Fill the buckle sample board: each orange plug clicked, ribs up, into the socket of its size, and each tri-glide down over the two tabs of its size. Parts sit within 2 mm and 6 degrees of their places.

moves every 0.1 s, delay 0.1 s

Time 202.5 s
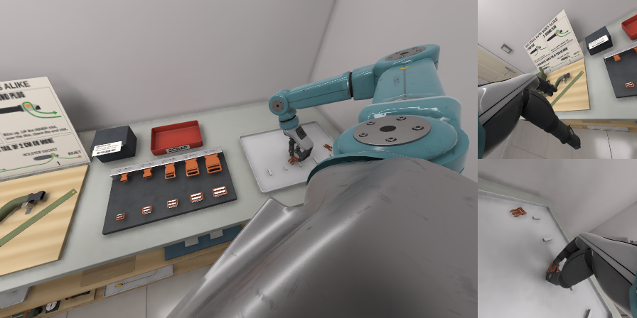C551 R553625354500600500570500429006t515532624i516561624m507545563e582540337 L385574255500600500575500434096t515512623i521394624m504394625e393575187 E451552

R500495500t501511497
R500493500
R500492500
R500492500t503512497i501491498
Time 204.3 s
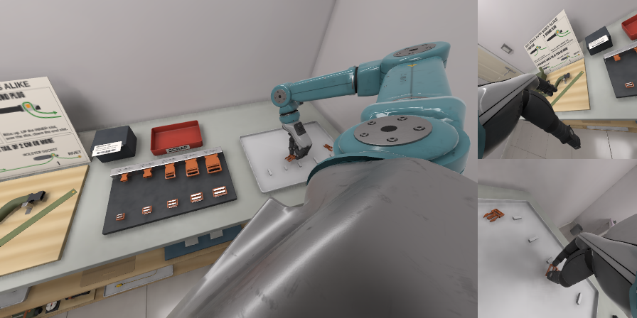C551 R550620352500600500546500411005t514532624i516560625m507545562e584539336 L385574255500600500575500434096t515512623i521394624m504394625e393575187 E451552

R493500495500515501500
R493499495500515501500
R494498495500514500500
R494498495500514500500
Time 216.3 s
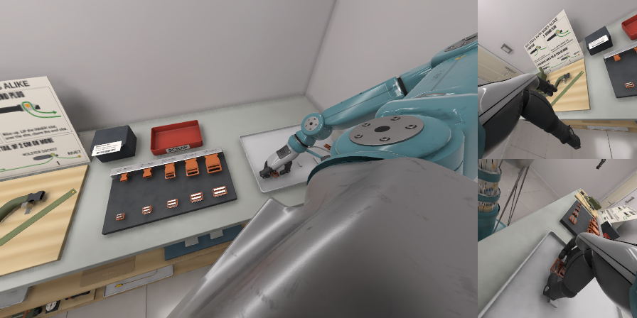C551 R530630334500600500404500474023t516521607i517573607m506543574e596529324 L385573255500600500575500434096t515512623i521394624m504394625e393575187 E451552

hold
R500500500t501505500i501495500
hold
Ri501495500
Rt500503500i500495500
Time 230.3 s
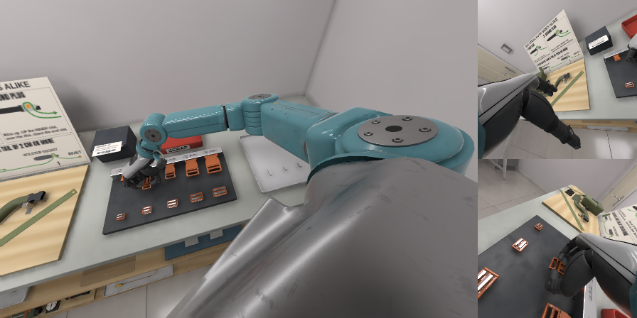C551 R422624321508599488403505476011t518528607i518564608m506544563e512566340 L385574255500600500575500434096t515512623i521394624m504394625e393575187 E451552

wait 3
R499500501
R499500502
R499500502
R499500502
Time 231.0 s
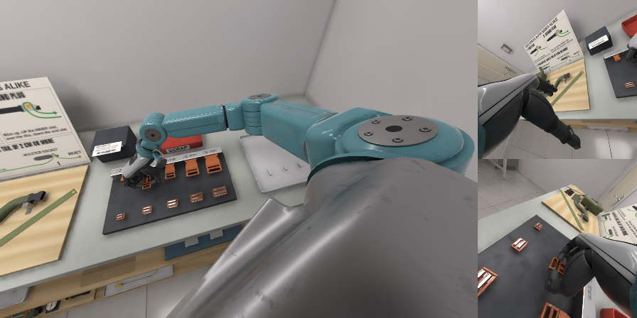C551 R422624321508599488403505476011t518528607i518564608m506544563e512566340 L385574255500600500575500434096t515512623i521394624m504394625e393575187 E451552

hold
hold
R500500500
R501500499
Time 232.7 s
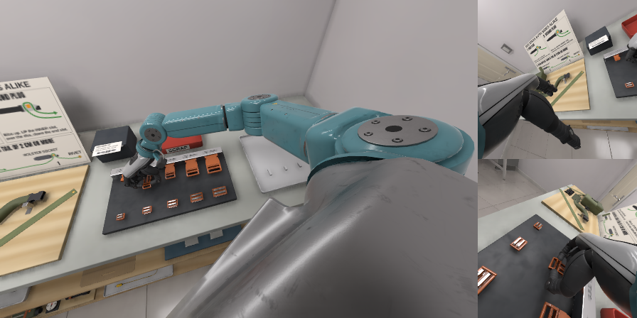C551 R422625322508599488403505476012t518528607i518564608m506544563e512566340 L385574255500600500575500434096t515512623i521394624m504394625e393575187 E451552

hold
R500500501
R500500500500501501500
R500501499499501502500
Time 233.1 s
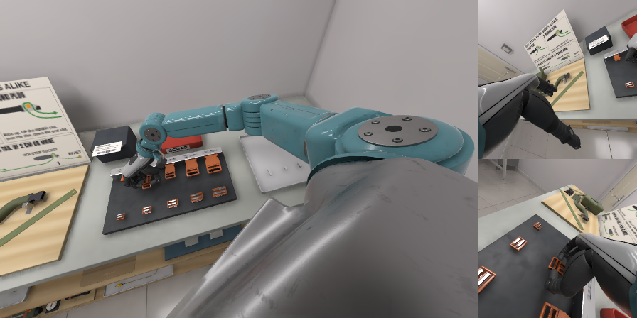C551 R422624322507599488403504476012t518528607i518564608m506544563e512567340 L385574255500600500575500434096t515512623i521394624m504394625e393575187 E451552

R501502499499500502500
hold
hold
hold
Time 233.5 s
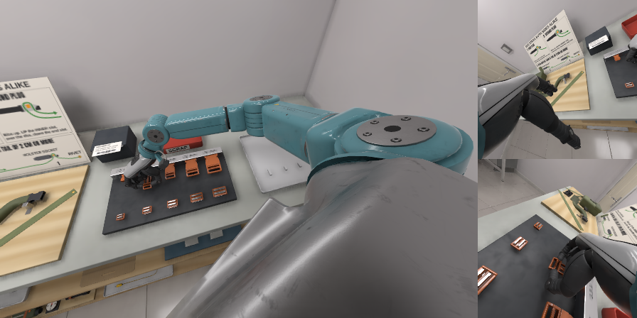C551 R422625321505599488403502476011t518528607i518564608m506544563e513567340 L385574255500600500575500434096t515512623i521394624m504394625e393575187 E451552

R499500500
R499500501
R499500502
hold
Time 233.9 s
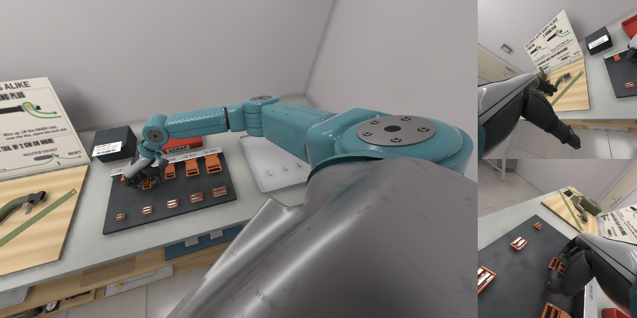C551 R422625322505599488403502476011t518528607i518564608m506544563e513567340 L385574255500600500575500434096t515512623i521394624m504394625e393575187 E451552

R500500502
R500500502
hold
hold
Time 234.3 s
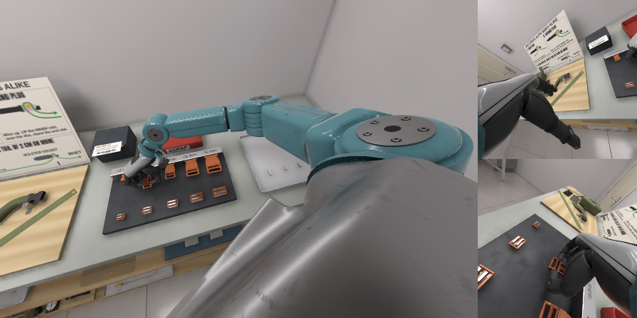C551 R422625322505599487403502476011t518528607i518564608m506544563e513567340 L385574255500600500575500434096t515512623i521394624m504394625e393575187 E451552

hold
R499500502
R499500503
R499500505
R499500505
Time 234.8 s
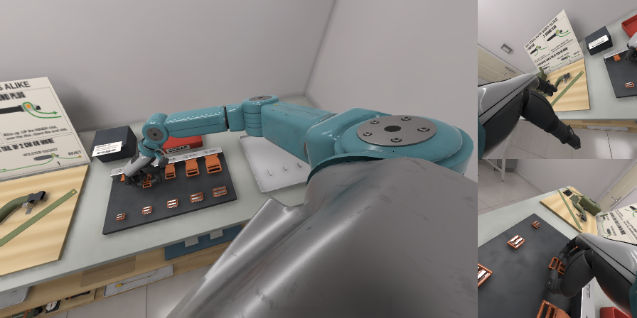C551 R421625323506599487403502476011t518528607i518564608m506544563e513567340 L385574255500600500575500434096t515512623i521394624m504394625e393575187 E451552

R498499505
R498499505
hold
hold
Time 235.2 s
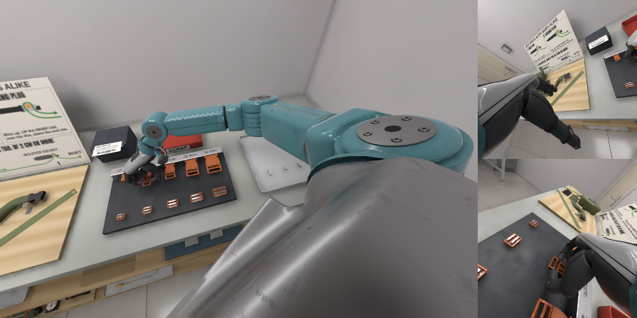C551 R421625325505599487403502476012t519528607i518564608m506544563e512567340 L385574255500600500575500434096t515512623i521394624m504394625e393575187 E451552

hold
R500500503t498503498i501493496
R499500505t498505498i501491496
R498500505
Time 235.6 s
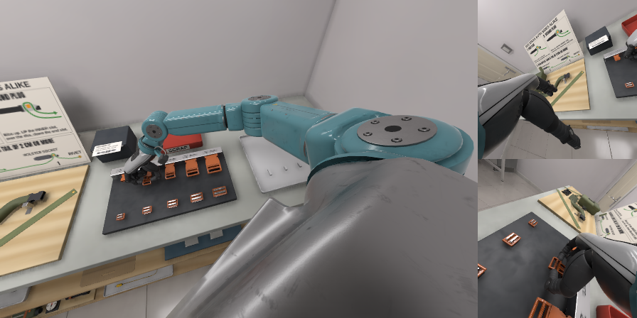C551 R421625326505599487403502476011t518528607i518564607m506544563e512567340 L385574255500600500575500434096t515512623i521394624m504394625e393575187 E451552

R498501505t498505497
R499501506m500501500
R500501505
R499500504
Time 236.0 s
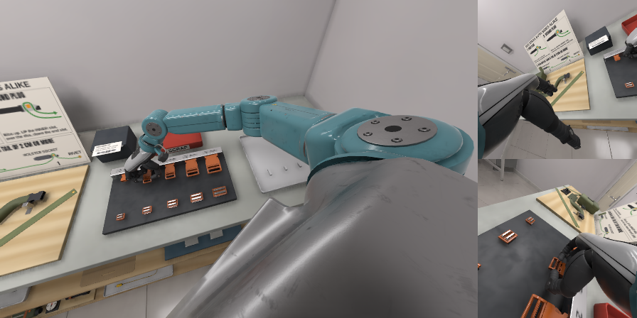C551 R420625328505599487403502476011t517528607i518564608m506545563e511567340 L385574255500600500575500434096t515512623i521394624m504394625e393575187 E451552

R499500504
R499500504
R499500505
hold
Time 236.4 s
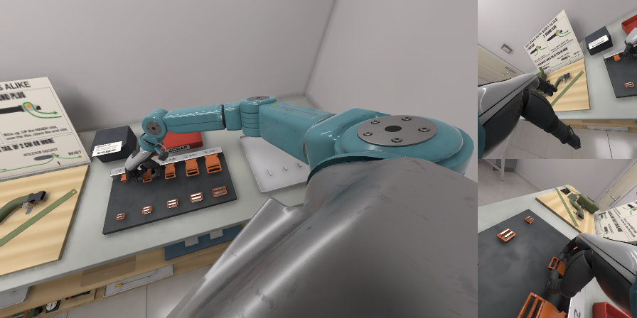C551 R420625328506599487403502476012t518528607i518564608m506545563e511567340 L385574255500600500575500434096t515512623i521394624m504394625e393575187 E451552

hold
R500500502
R501501499
R501501497
R502500496
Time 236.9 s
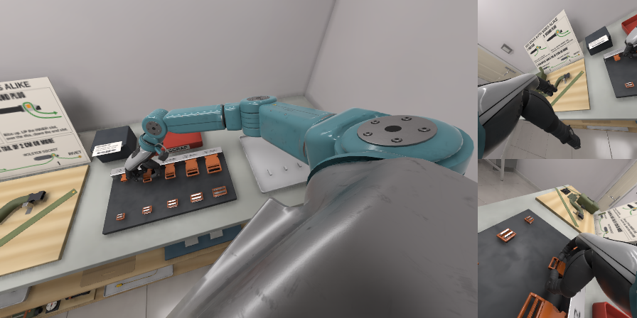C551 R420625328505599488403502476011t517528607i518564608m506545563e511567340 L385574255500600500575500434096t515512623i521394624m504394625e393575187 E451552

R502500495
R502500495
R502500495
hold
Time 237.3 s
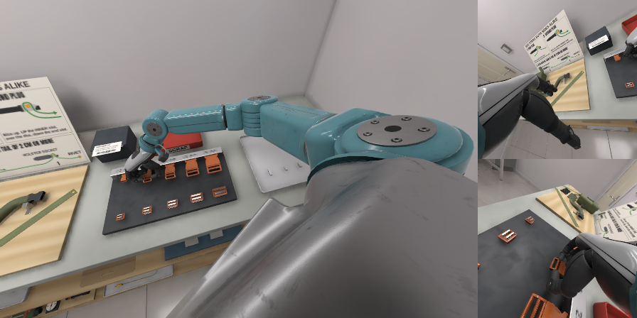C551 R421625327505599488403502476011t515529606i518564608m506545563e512567340 L385574255500600500575500434096t515512623i521394624m504394625e393575187 E451552

hold
R500500497t501503499i501493497
R499500499t501501499i501497499
Rt500499500i500501500
Ri500501500
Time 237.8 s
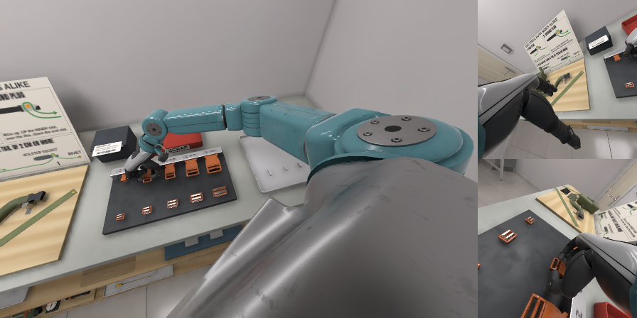C551 R420625327505599487403502476012t516528607i518565608m506545563e511567340 L385574255500600500575500434096t515512623i521394624m504394625e393575187 E451552

Rt499498500i499502500
Rt500497500i500502500
Rt499494500i499506500m500499502
Rt501494500m500499505
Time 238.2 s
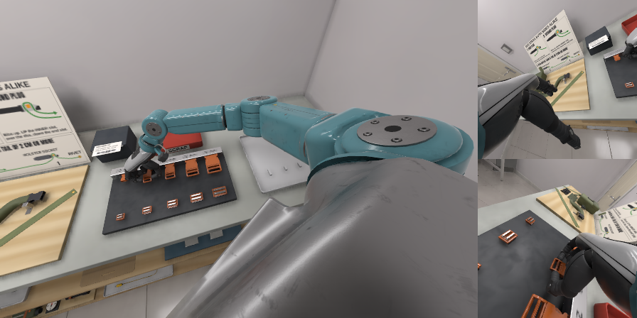C551 R420625327505599487403502476016t515525607i517567608m506545563e511567340 L385574255500600500575500434096t515512623i521394624m504394625e393575187 E451552

R500498500t501498500i499503500m500500506e500496503
R500495499t502501500m500500506
R501492498m500500506
R502488496i500500499m500499505
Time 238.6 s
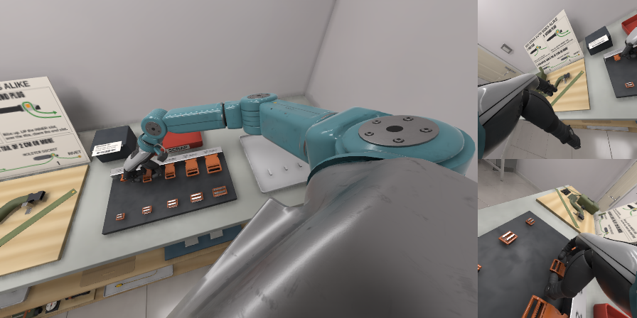C551 R420623326506599487403502476021t516522607i517571608m506545570e512565341 L385574255500600500575500434096t515512623i521394624m504394625e393575187 E451552

R504485494
R505483493
R503488495
hold
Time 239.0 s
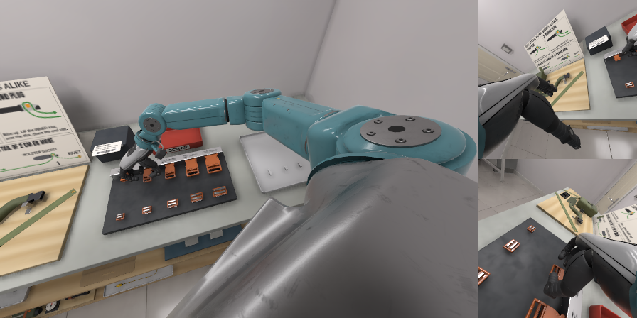C551 R422617324505599488403502476020t516523607i517571607m506544574e514563342 L385574255500600500575500434096t515512623i521394624m504394625e393575187 E451552

hold
hold
R507499500500498500500t499494500i499505500
R514498499501497501500
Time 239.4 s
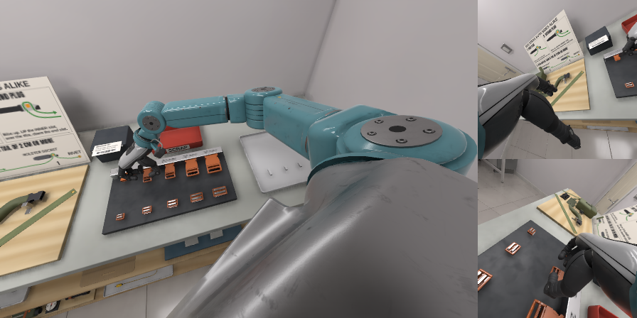C551 R423616324506599488403502475021t516522607i517572607m506544574e514563343 L385574255500600500575500434096t515512623i521394624m504394625e393575187 E451552

R522496500502495502500t500495500
R529494501503493502500
R535494501503492502500
R539495501503491502500
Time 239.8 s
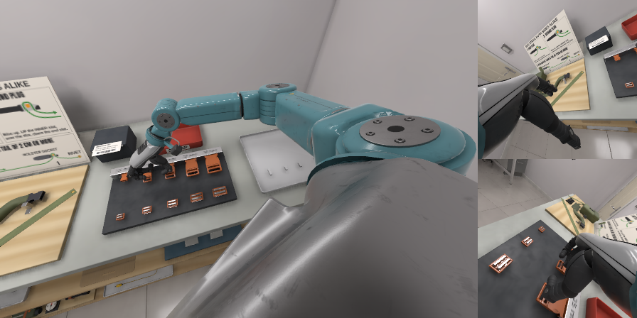C551 R435614324503600492406500466028t516517607i516576607m506544574e526562346 L385574255500600500575500434096t515512623i521394624m504394625e393575187 E451552

R542496502503490502500
R542497502504490502500
R541498504504490501500e537488503
R540498507503490501500
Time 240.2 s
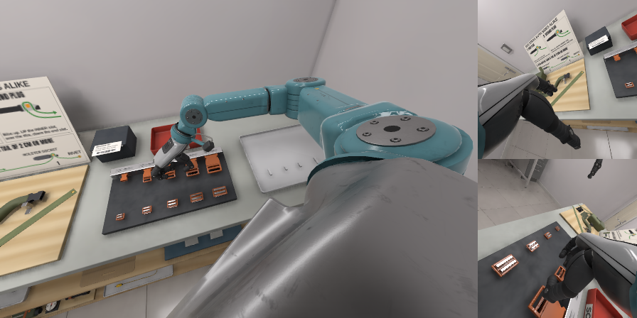C551 R453613325500600499412500453028t516517607i516576607m506544574e543558348 L385574255500600500575500434096t515512623i521394624m504394625e393575187 E451552

R539499510501488501500
R538501512500485500500
R538501513500484499500
R538501513500484499500
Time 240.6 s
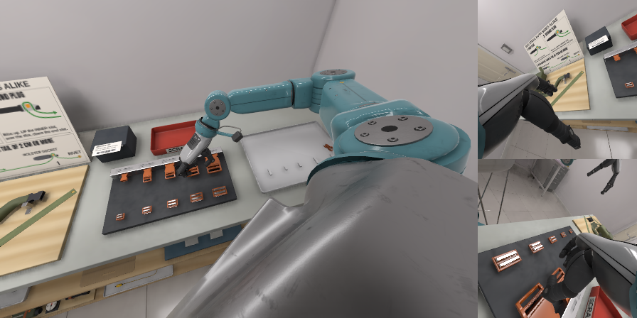C551 R470613330499600500423500436028t516517607i516576607m506544574e557554347 L385574255500600500575500434096t515512623i521394624m504394625e393575187 E451552

R538501512500485500500
R538501512500485500500
R539501511500484499500
R540501511500484499500
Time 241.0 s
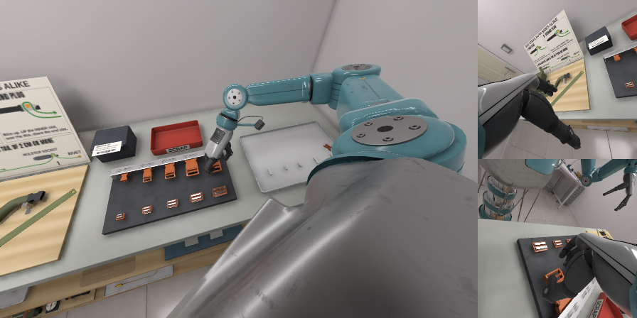C551 R486613335499600500440500420028t516517607i516576607m506544574e566550344 L385574255500600500575500434096t515512623i521394624m504394625e393575187 E451552

R541501512500484499500
R540501512500485500500
R538501512500485500500
R537500513500484499500
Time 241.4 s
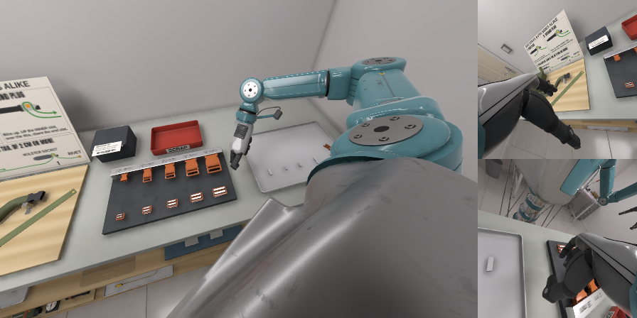C551 R504613340499600500460500408028t516517607i516576607m506544574e574546341 L385574255500600500575500434096t515512623i521394624m504394625e393575187 E451552

R536501513500484499500
R537503512500485499500
R538502512500485499500
R539501511500485499500
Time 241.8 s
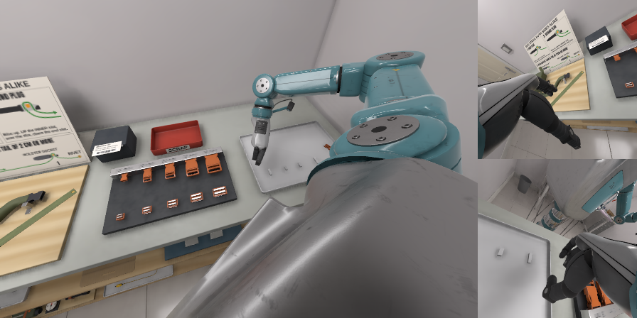C551 R520614345499600500482500402028t516517607i516576607m506544574e579542339 L385574255500600500575500434096t515512623i521394624m504394625e393575187 E451552

R539502510500485500500
R538502511500486500500
R539502512500487499500
R540502512501487499500
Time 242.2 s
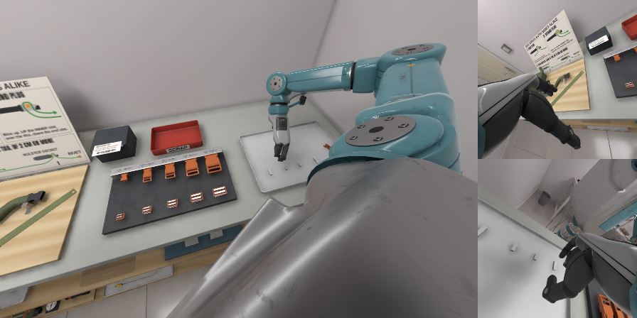C551 R537615350500600499503499400028t516517607i516576607m506544574e583539336 L385574255500600500575500434096t515512623i521394624m504394625e393575187 E451552

R541502512501487500500
R542502513500487499500
R540503513500486499500
R538505514500486500500
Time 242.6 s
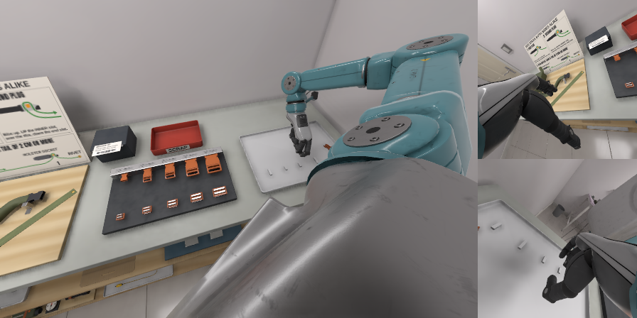C551 R555616356500600499523500403028t516517607i516576607m506544574e586535334 L385574255500600500575500434096t515512623i521394624m504394625e393575187 E451552

R539506514500487500500
R538505513501487499500
R530504510501490499500
R521504507500493500500
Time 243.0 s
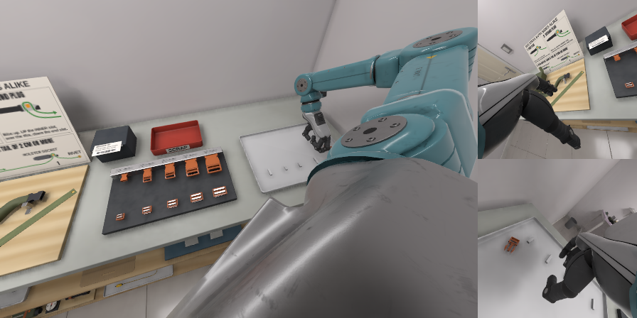C551 R570618361500600500540500408028t516517607i516576607m506544574e588533332 L385574255500600500575500434096t515512623i521394624m504394625e393575187 E451552

R515504505500494500500e503503498
R510503504501496499500e504507496
R504501502 Le501499499
R501500500500499500500e502503499
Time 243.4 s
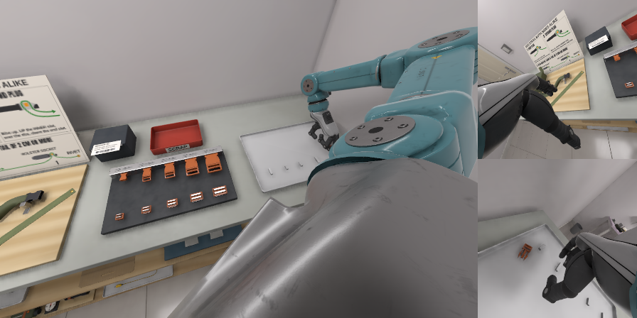C551 R577619364500600500546500411028t516517607i516576607m506544574e591534333 L388573255500600500575500434096t515512623i521394624m504394625e396575188 E451552

Le503498498
Re501504499
Le502499499
R499500500e500503500
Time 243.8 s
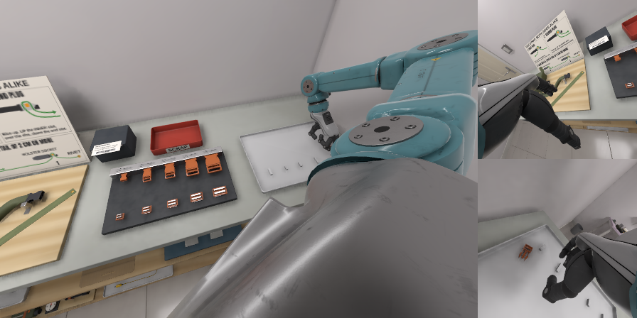C551 R577620364500600500547500412028t516517607i516576607m506544574e591535333 L388574256500600500575500434096t515512623i521394624m504394625e396576188 E451552

Le502498498
Re500502500
Le502498498
Re501503500
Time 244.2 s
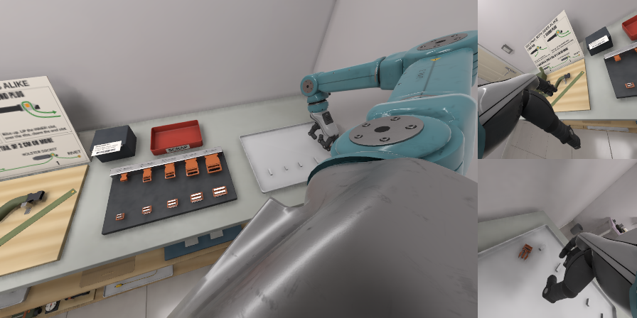C551 R575618362500600500546500411028t516517607i516576607m506544574e589534331 L385573255500600500575500434096t515512623i521394624m504394625e393575187 E451552

Le501498498
hold
hold
R502501501501499498500
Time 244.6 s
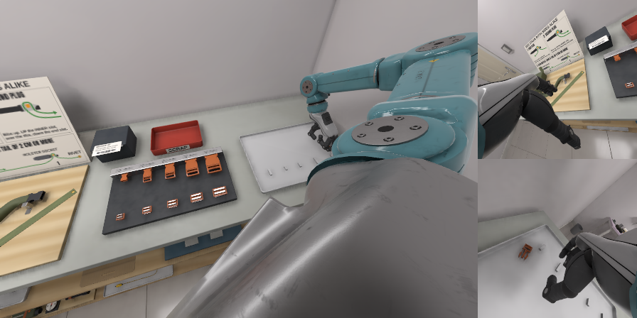C551 R575619362500600500546500411028t516517607i516576607m506544574e589535331 L385574255500600500575500434096t515512623i521394624m504394625e393575187 E451552

R505501502502497496500
R509502504503495494500
R512505506505493493500
R515508507506491491500
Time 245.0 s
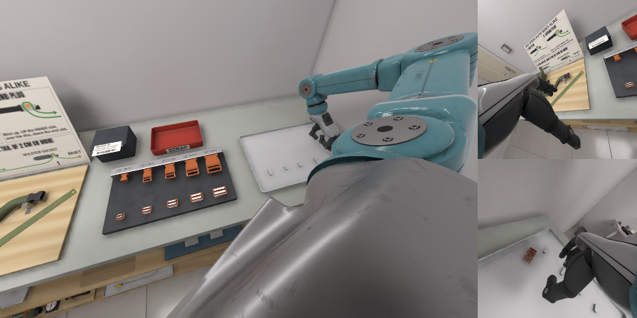C551 R579620364508600505552500415028t516517607i516576607m506544574e589535331 L385574255500600500575500434096t515512623i521394624m504394625e393575187 E451552

R518510507506491490500
R519513507506493492500
R520514507504494494500
R516513505503496496500
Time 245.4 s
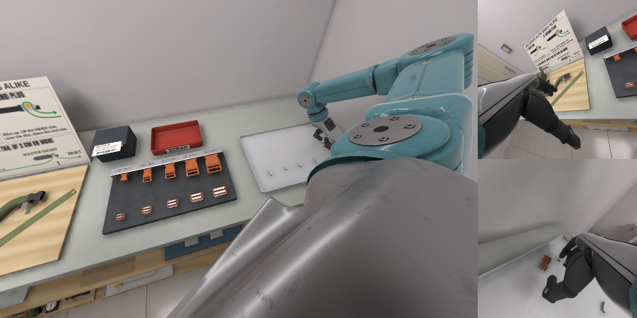C551 R587625368518597514562500421028t516517607i516576607m506544574e588536332 L385574255500600500575500434096t515512623i521394624m504394625e393575187 E451552

R512512502502498497500
R506507501
hold
R500500500
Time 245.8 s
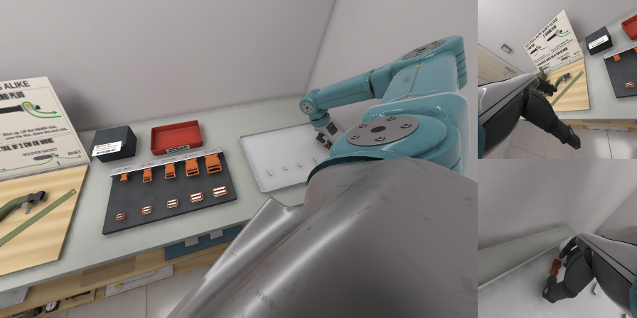C551 R591629369521597516563500422028t516517607i516576607m506544574e588537333 L385574255500600500575500434096t515512623i521394624m504394625e393575187 E451552

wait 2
R501501499
R502501499
R502502499
R500503500
R500503500
